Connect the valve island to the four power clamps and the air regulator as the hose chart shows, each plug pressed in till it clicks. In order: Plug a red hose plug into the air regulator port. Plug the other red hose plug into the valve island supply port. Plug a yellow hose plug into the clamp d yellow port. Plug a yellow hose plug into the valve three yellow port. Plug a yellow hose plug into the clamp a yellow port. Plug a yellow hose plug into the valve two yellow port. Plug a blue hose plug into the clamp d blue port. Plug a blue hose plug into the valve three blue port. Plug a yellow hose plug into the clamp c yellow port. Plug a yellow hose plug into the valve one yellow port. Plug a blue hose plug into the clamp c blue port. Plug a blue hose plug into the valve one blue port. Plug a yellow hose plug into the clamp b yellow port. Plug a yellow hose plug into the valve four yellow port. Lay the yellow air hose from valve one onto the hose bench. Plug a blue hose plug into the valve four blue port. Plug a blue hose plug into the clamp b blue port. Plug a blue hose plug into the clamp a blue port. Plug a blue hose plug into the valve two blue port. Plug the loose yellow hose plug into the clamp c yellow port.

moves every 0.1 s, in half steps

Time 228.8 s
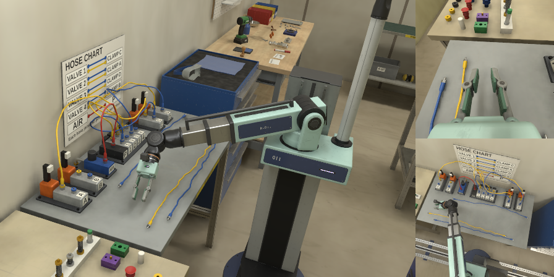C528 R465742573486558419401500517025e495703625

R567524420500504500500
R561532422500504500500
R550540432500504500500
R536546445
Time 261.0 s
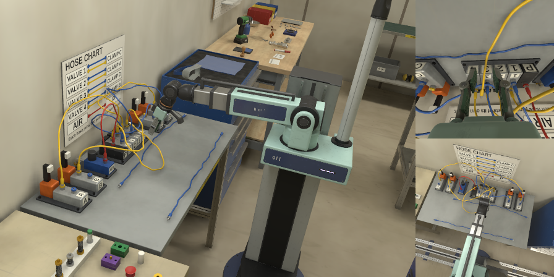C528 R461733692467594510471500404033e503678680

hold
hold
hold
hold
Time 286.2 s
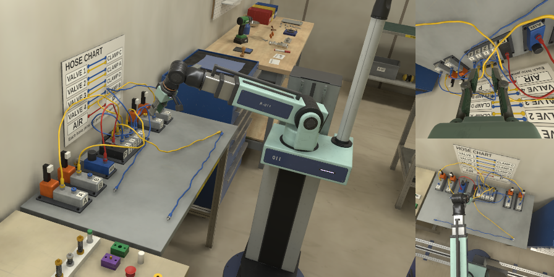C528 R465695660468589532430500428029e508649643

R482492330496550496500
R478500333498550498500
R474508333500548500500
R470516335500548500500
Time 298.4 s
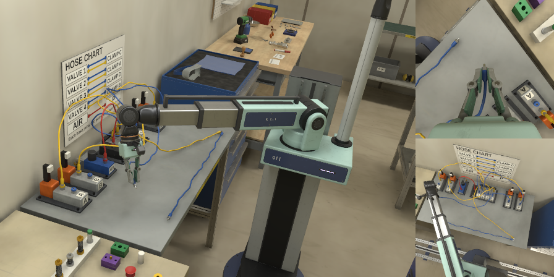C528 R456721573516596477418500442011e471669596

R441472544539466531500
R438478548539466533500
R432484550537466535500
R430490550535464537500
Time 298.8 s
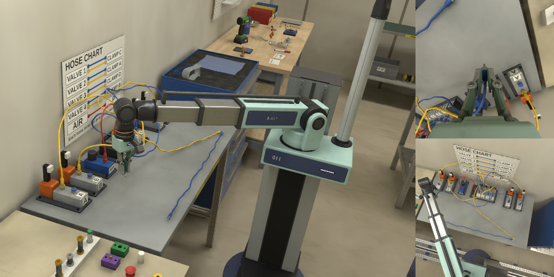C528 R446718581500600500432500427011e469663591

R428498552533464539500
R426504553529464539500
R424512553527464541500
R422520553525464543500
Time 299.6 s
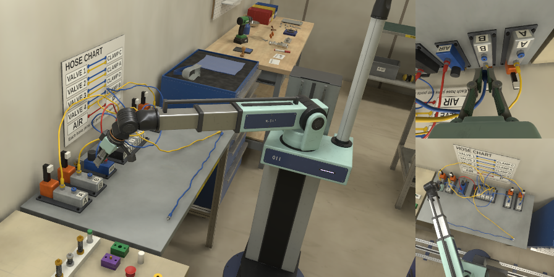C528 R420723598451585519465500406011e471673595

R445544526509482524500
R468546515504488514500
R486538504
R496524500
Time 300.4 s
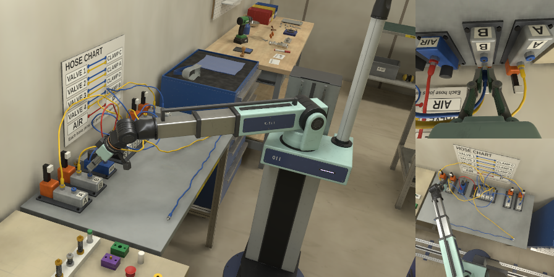C528 R414731601443580517472500404011e470684599

hold
hold
hold
hold
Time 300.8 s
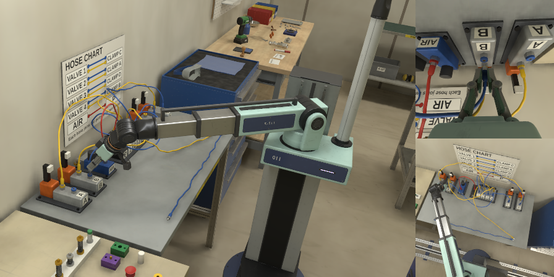C528 R414731601443580517472500404011e470684599

hold
hold
R500502500
R500506502
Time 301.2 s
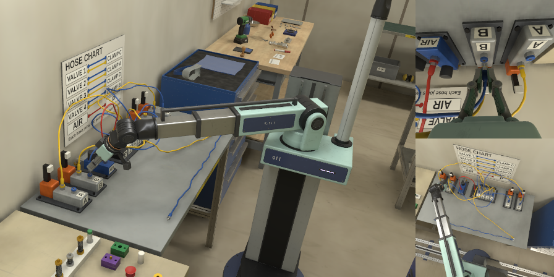C528 R414731601443580517472500404011e470684599

R500512502
R498516502
R498520502
R498520502
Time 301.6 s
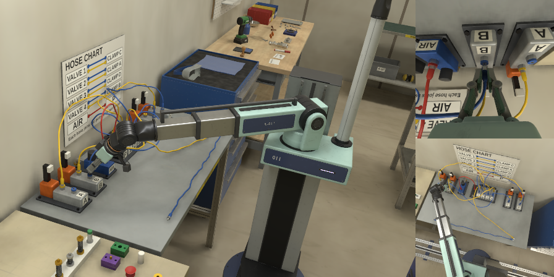C528 R414734601443580517472500404011e470686599

R500516502
R500514502
R500514500
hold
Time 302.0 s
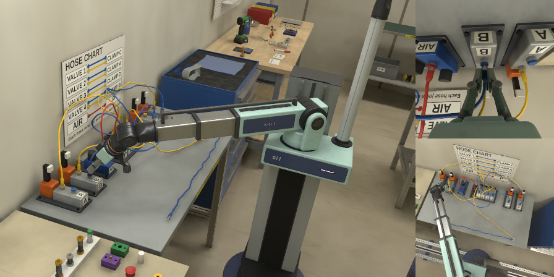C528 R414735601442580517472500404011e470687599

hold
R500512502
R500516502500502496500
R498522502
R498528502500500494500
R498530502
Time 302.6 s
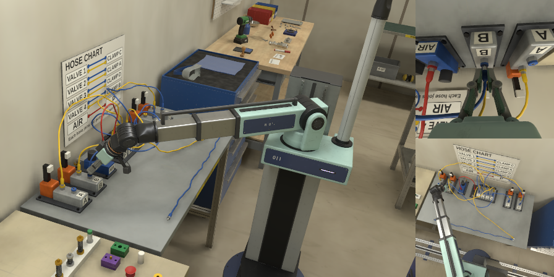C528 R414735601442580517471500404011e470688599

R498530502
hold
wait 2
R498516500
R500508500500502496500
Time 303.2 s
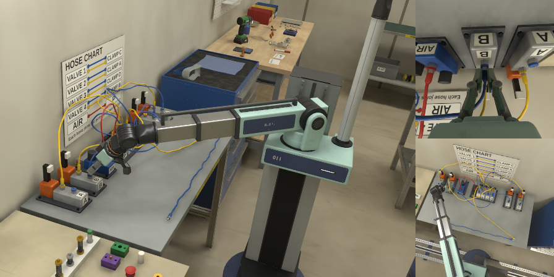C528 R414736601442580517472500404011e470688599

R500502500
R500498500500502498500
hold
R500498500500500500500
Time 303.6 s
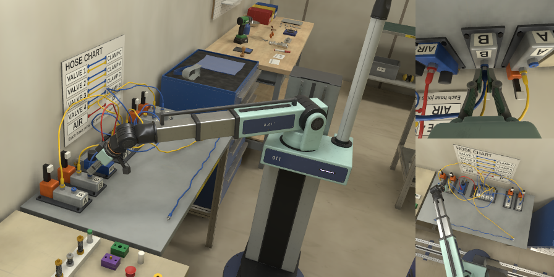C528 R414736601443580517471500404011e470688599

hold
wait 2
R500498500500500500515
hold
hold
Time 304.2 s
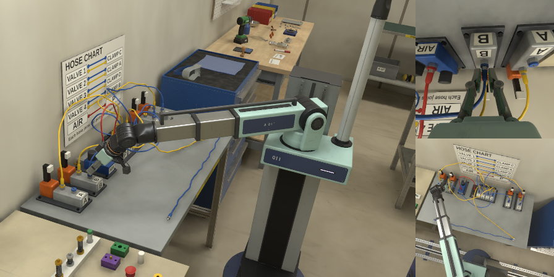C528 R414736601443580517471500404024e470688599

hold
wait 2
R502498500
R506492500
R520472495500502498500
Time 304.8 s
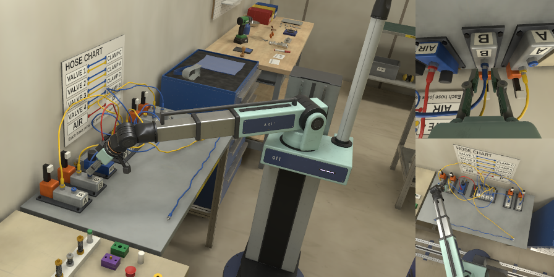C528 R415735601443580517471500404026e470687599

R540446489498504494500
R559416480496512488500
R575392475493520480500
R583382473489528470500
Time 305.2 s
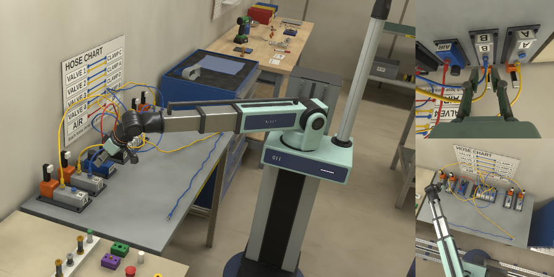C528 R424721598451585519464500407026e475675596

R583382477485536464500
R579392479481540461500
R571404484477542461500
R566418488475542461500
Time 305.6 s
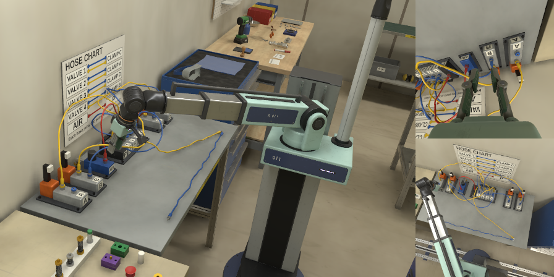C528 R437703594474595517444499417026e476655593

R560432492473540463500
R554448496471540463500
R550460498469542465500
R546472502467542467500
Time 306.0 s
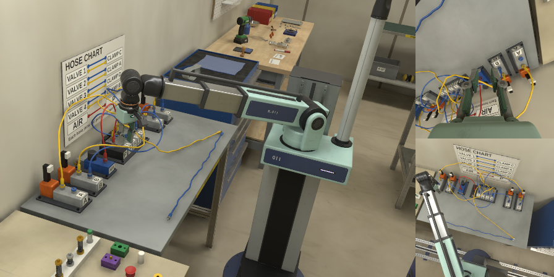C528 R446695594496600504427500432026e473643598

R546484502465542469500
R544494505463542473500
R544504507461540475500
R542514507459540477500
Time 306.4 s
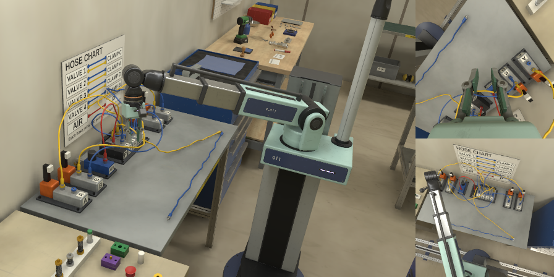C528 R454694594509598482413499451026e472642609

R544522507459540479500
R542530509457542481500
R542538509457542483500
R540546509456540487500
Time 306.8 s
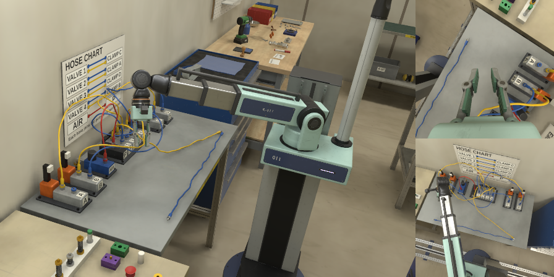C528 R461699596512589457404500474026e477650623

R540554507456540491500
R540564507456540493500
R542574507456542495500
R540592507456540497500
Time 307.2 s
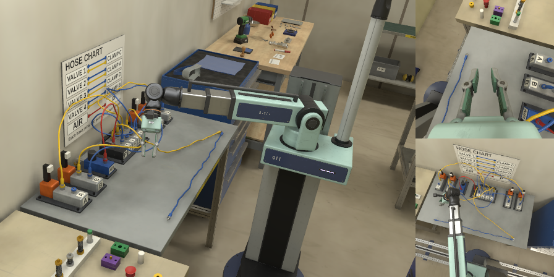C528 R468710597502575434400500497026e489666635

R538612505458540501500
R532624505464534503500
R524624505472526503500
R516610503482516503500
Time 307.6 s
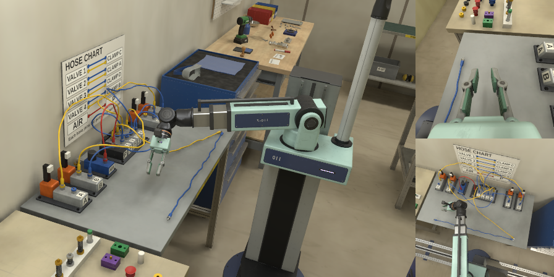C528 R473730597488559420401500515026e503689643

R508588502
R504562502498504500500
R502536502
R502518500
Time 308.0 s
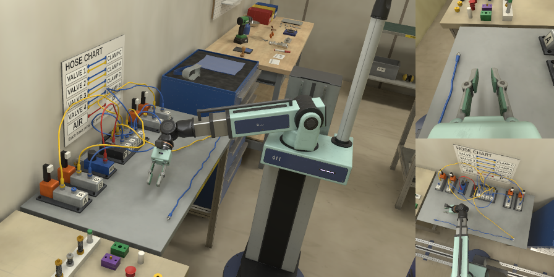C528 R474740597486557419402500517026e506701644

hold
hold
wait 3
R506500494
R513502484500502500500
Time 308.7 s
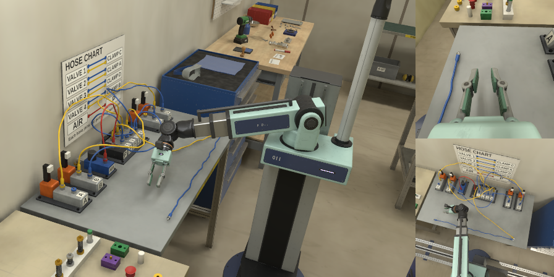C528 R474741597486558420402500517026e506701644

R533506461500504500500
R550508440500506500500
R561512424
R567516420500506500500
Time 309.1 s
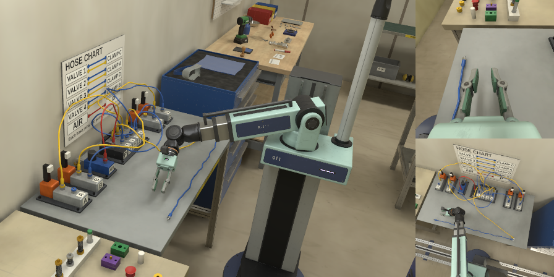C528 R481742589484558420402500520026e514702637

R565524418500506500500
R561532420500506500500
R548540430
R534546445500504500500
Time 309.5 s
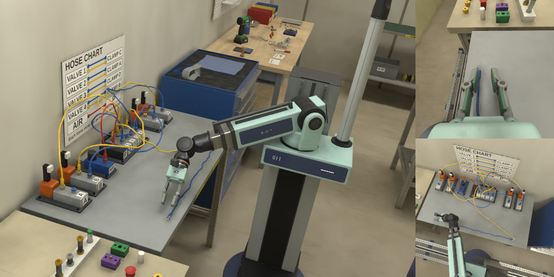C528 R491747575481558421403500523026e524706626

R521544465
R511540482
R504526492
R500516496
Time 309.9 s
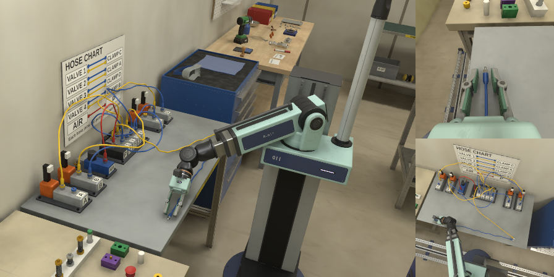C528 R493753571480558421403500524026e527711622

hold
hold
hold
R500500502500500500474
hold
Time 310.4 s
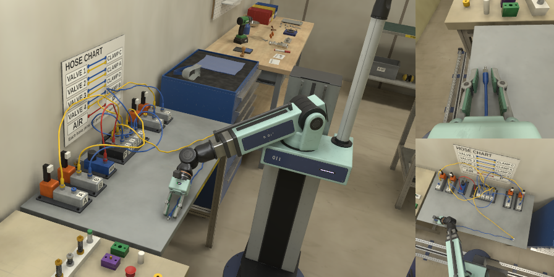C528 R493754571480558421403500524026e527712622

hold
hold
hold
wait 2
R500494500500498500500
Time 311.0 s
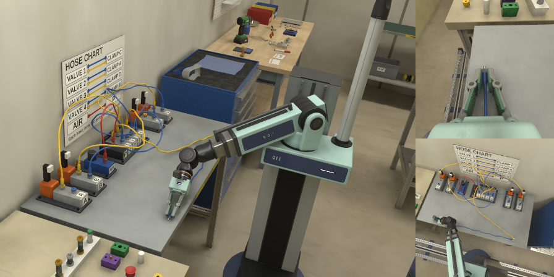C528 R493754571480558421403500524011e527712622

R500482498502496500500
R498452496508492498500
R494420494516484497500
R484396493526474495500
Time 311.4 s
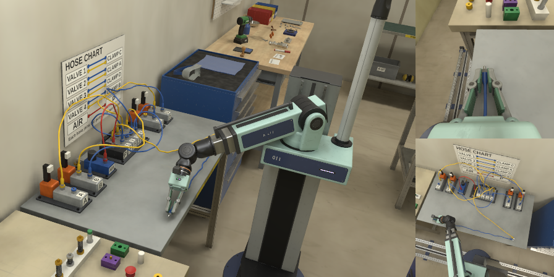C528 R493748570484561422402500520011e525705621

R476388489534466497500
R466394487540462497500
R460404487542460499500
R450416490544460501500
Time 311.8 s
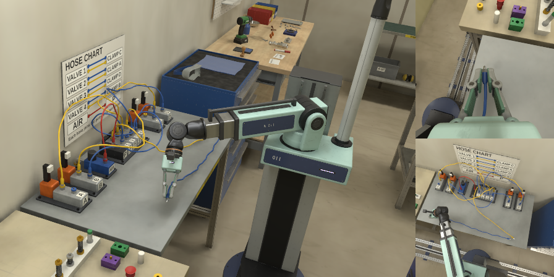C528 R488730568500576435400500500011e512684613

R442424492544460503500
R436434492544458507500
R428442494542458509500
R420450497542458511500
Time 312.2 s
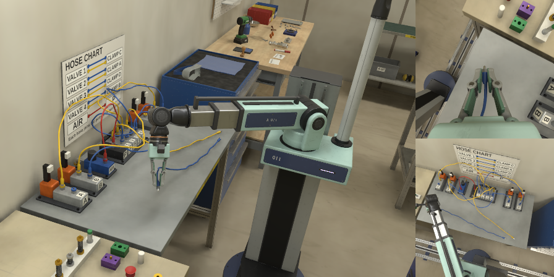C528 R478718567510590458403500476011e496668600

R412456499540460513500
R406462501541460517500
R402468501541458519500
R398474503539458523500
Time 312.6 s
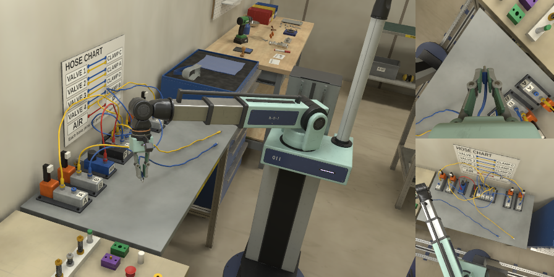C528 R463711567509598482411500454011e481658587

R394480506537458525500
R394486506535458527500
R394490508535458529500
R398496507533460531500
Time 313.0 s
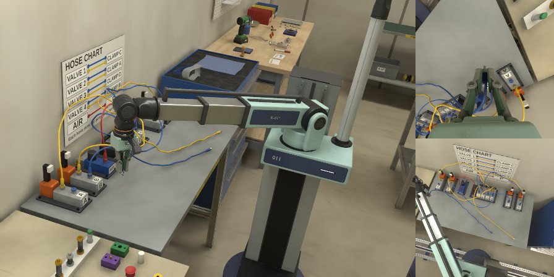C528 R445709568496600504425500434011e470655577

R402504507531460533500
R410512507529460535500
R416520507527458535500
R424528507525458537500
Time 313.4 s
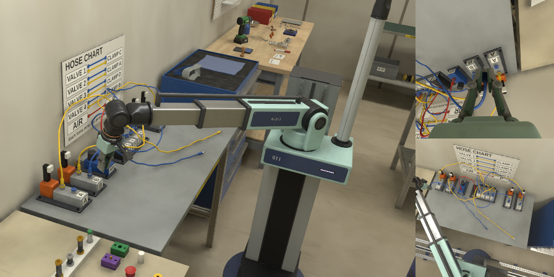C528 R430710570476595517442500418011e466658571

R432538506521458539500
R436554508519458539500
R440568510515462538500
R438580514511470530500
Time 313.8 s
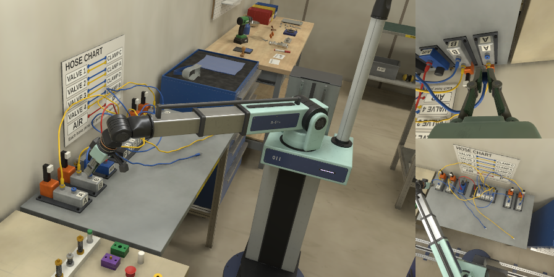C528 R418718571452585520463501407011e468670571

R439584516505482520500
R445574518502490510500
R454554516500496504500
R470532511
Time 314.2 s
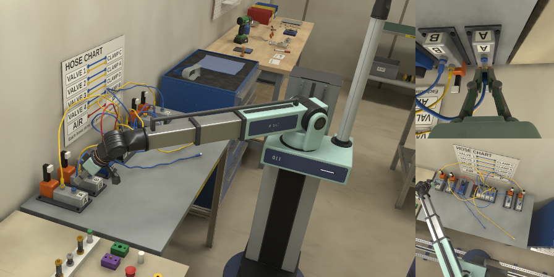C528 R409730574443580517471500404011e464683574

R482516507
hold
hold
hold
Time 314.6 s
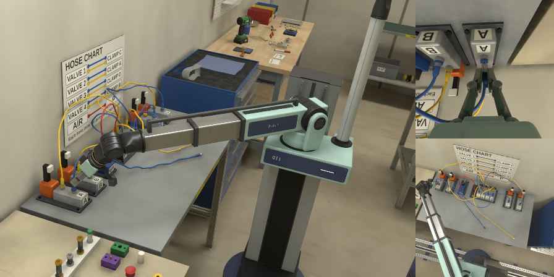C528 R407732574443580517471500404011e462685575

hold
hold
hold
hold
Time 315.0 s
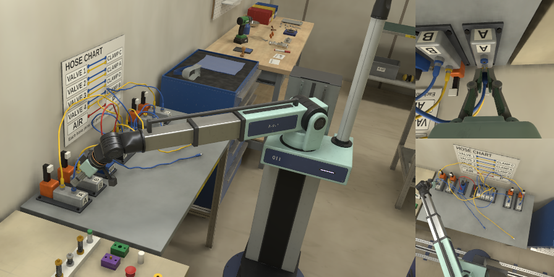C528 R406732574443580517471500404011e462685575

hold
hold
hold
R500502500
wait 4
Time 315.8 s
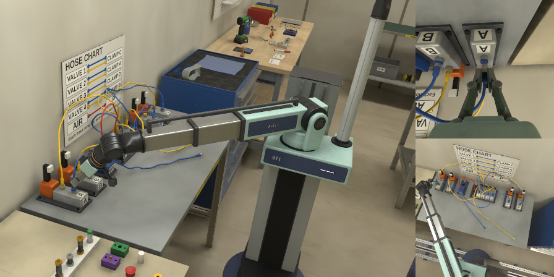C528 R406732574443580517471500404011e462685575

hold
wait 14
R498504500
R498508502500500496500
R498514502498500494500
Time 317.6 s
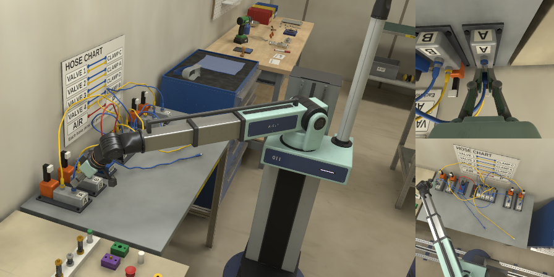C528 R406733574444581517471500404011e461685575

R498518502498500492500
R498520502498500492500
R498522500
R500524500498500494500
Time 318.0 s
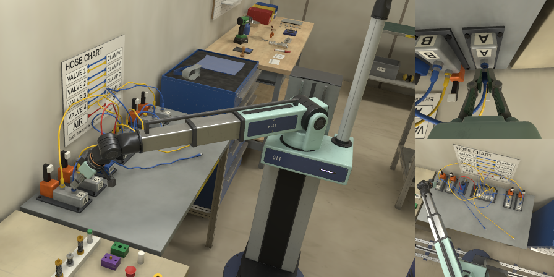C528 R406735575446583516471500404011e459686576

R500528500
R500532500498500494500
R500532500
R498528500
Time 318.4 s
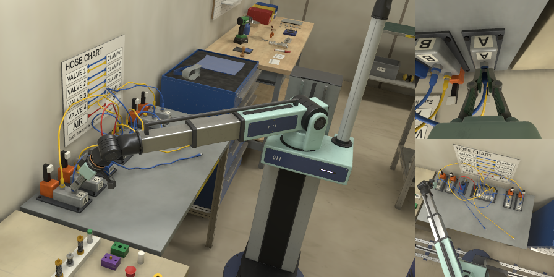C528 R406737575446583515472499404011e459688576

R500526500502500498500
R500526500502500500500
R500526500502500502500
R500524500502502502500
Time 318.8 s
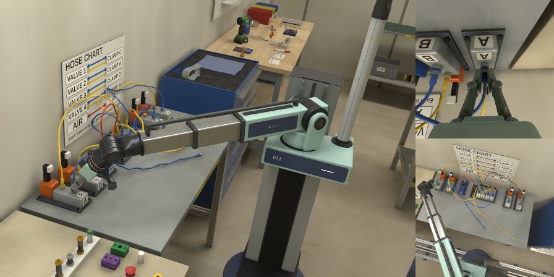C528 R406737575443581516472500404011e460689576

R500518500
R500508500500502500500
R500502500
R500498500500500500500
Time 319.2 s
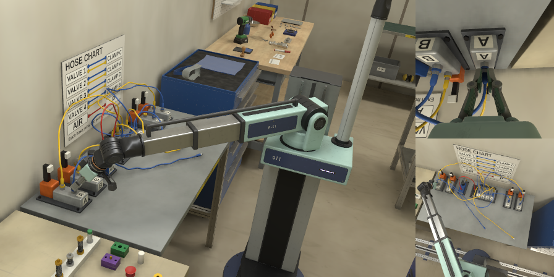C528 R406737575443580517471500404011e461689575

R500496500
hold
hold
R502496500500500500515
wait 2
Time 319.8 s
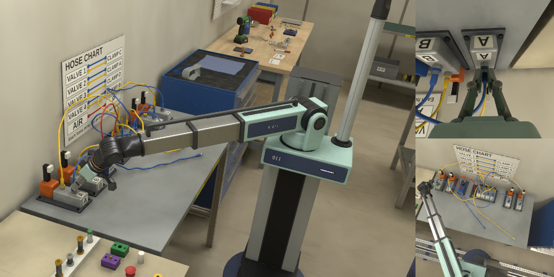C528 R406737575443580517471500404017e461689575

hold
hold
hold
R502498500
R506492498
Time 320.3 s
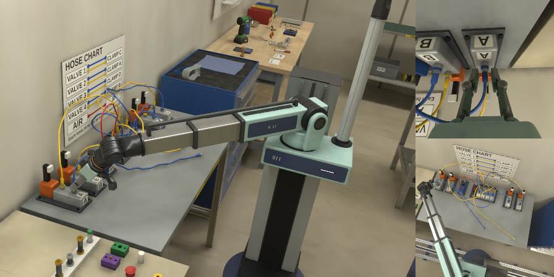C528 R407736575443580517471500404026e462689575

R520474495
R538446491500496496500
R560418488498492490500
R578392491495486484500
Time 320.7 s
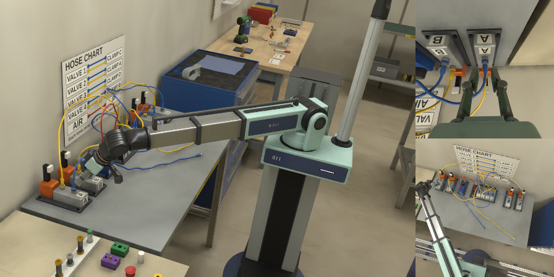C528 R413727573445582515474500404026e466682575

R592382503495480476500
R601380521493474468500
R603388543495470464500
R602400567495468460500
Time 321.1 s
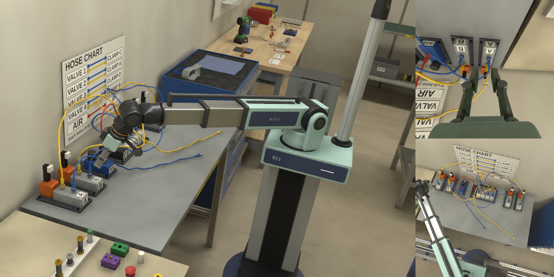C528 R430708577458591506488500401026e475661582

R603414587497468460500
R603430603499470460500
R604446615501470460500
R604462623503470462500
